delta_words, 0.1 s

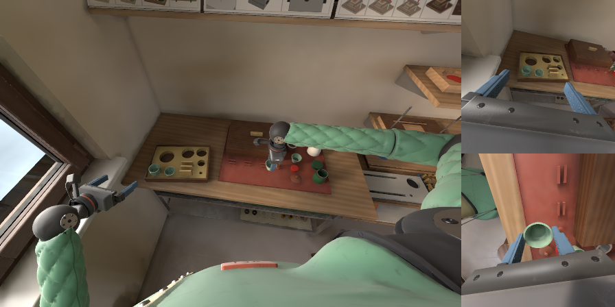R 193 722 497, 0 100 0, 2 0 100, 55. L -397 581 321, 19 51 84, 98 0 -22, 110. Base. Head -13 52. Camera 867, 0 79 61, 100 0 0

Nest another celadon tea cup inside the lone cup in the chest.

R left 47 away 2 close 3 L right 0 tipaway 0 E501500
